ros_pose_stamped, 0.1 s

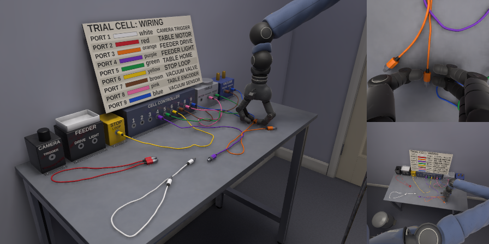R 447 -582 4, 0 -1 -100, 96 -26 0, 19, tips 0 -22 159, 15 20 160, -15 20 160. Camera 329 552 505, 33 -85 -41, -93 -36 0
pose: {position: {x: 0.4473, y: -0.5819, z: 0.0038}, orientation: {x: 0.795, y: 0.606, z: -0.003, w: 0.004}}
gripper: {position: 0.0193}
thumb: {thumb_x: 0.0000, thumb_y: -0.0218, thumb_z: 0.1586}
index: {index_x: 0.0152, index_y: 0.0200, index_z: 0.1604}
middle: {middle_x: -0.0152, middle_y: 0.0201, middle_z: 0.1604}

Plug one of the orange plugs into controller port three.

pose: {position: {x: 0.4474, y: -0.5810, z: 0.0032}, orientation: {x: 0.795, y: 0.606, z: -0.004, w: 0.004}}
gripper: {position: 0.0093}
thumb: {thumb_x: 0.0000, thumb_y: -0.0169, thumb_z: 0.1586}
index: {index_x: 0.0152, index_y: 0.0151, index_z: 0.1604}
middle: {middle_x: -0.0152, middle_y: 0.0152, middle_z: 0.1604}
